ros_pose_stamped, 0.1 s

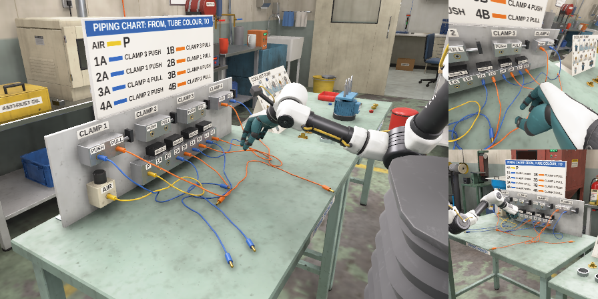R 520 -419 128, 41 24 -88, 50 -87 0, 7, tips 15 31 124, 15 62 125, 6 44 75, -10 40 66, -21 39 60. Base. Camera 268 563 528, 29 -88 -38, -95 -31 1
pose: {position: {x: 0.5197, y: -0.4194, z: 0.1285}, orientation: {x: -0.937, y: -0.251, z: -0.233, w: 0.064}}
gripper: {position: 0.0070}
thumb: {thumb_x: 0.0146, thumb_y: 0.0309, thumb_z: 0.1244}
index: {index_x: 0.0153, index_y: 0.0621, index_z: 0.1251}
middle: {middle_x: 0.0063, middle_y: 0.0437, middle_z: 0.0746}
ring: {ring_x: -0.0100, ring_y: 0.0400, ring_z: 0.0663}
little: {little_x: -0.0213, little_y: 0.0390, little_z: 0.0599}
base: {forward: 0.0000, left: 0.0000, turn_left: 0.000}

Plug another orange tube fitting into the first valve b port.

pose: {position: {x: 0.5186, y: -0.4134, z: 0.1178}, orientation: {x: -0.913, y: -0.324, z: -0.232, w: 0.083}}
gripper: {position: 0.0069}
thumb: {thumb_x: 0.0146, thumb_y: 0.0307, thumb_z: 0.1244}
index: {index_x: 0.0149, index_y: 0.0621, index_z: 0.1253}
middle: {middle_x: 0.0063, middle_y: 0.0436, middle_z: 0.0746}
ring: {ring_x: -0.0100, ring_y: 0.0400, ring_z: 0.0664}
little: {little_x: -0.0211, little_y: 0.0390, little_z: 0.0602}
base: {forward: 0.0000, left: 0.0002, turn_left: 0.000}
